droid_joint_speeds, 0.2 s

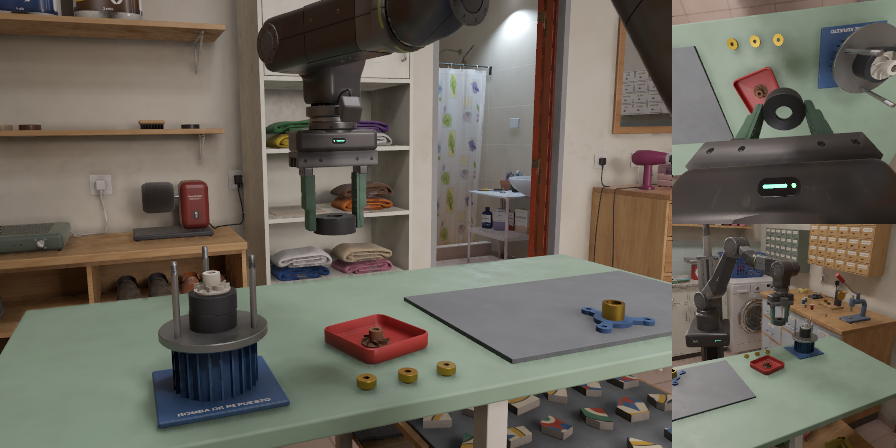R joints -40 47 44 0 88 19, 595 361 204, 0 -1 -100, -35 94 -1, 57. Torso joints 430. Camera -165 350 318, 99 1 -16, 1 -100 -1

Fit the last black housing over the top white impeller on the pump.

[-0.24, 0.03, -0.15, 0.00, 0.12, 0.24, 0.55, 0.000]
